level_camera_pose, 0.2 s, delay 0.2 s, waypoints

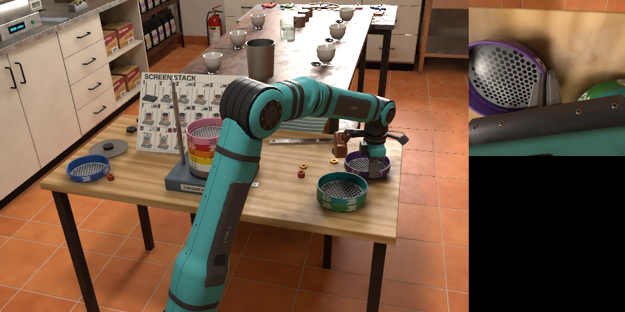R 400 849 1333, 0 100 0, -6 0 -100, 3. Base. Camera 876, -3 49 87, 100 6 0
R600712583500600500494500400003 B500500500

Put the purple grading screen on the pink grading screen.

R598705583500600500494500400000 B500500499
